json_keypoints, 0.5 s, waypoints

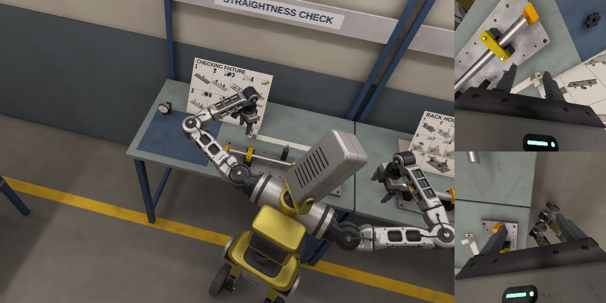R 370 -282 200, 0 0 -100, -80 -60 0, 100. L 376 369 163, 0 0 -100, 55 84 -1, 54. Base. Camera -634 -30 1348, 56 26 -79, 52 -85 8
{"right": {"points": [370.3, -282.6, 319.8, 417.8, -246.6, 199.7, 322.0, -318.3, 199.9]}, "left": {"points": [376.8, 369.2, 282.6, 396.6, 399.7, 162.4, 356.2, 337.8, 162.8]}, "base": [0.0, 0.0, 0.000]}

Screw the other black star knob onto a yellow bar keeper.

{"right": {"points": [370.5, -282.6, 319.9, 418.0, -246.6, 199.8, 322.2, -318.3, 200.0]}, "left": {"points": [362.6, 467.3, 260.2, 362.2, 504.1, 140.2, 361.3, 430.2, 140.2]}, "base": [-0.1, 0.0, 0.000]}
